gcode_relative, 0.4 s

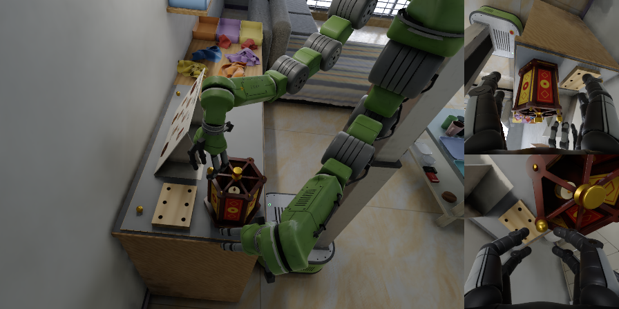R 519 249 1042, 9 11 -99, -80 60 0, 38, tips 18 -27 146, 18 27 146, -18 26 146, -18 -26 146. L 383 436 1005, 11 -48 -87, 97 23 0, 126, tips 18 74 147, 18 -74 147, -18 -74 147, -18 74 147. Base. Camera 475 736 1645, -4 -68 -74, -100 -3 8

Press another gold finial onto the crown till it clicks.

T1 G91 G1 X-0.2 Y-0.2 Z6.8 A0.0 B0.0 C0.0 S37.7
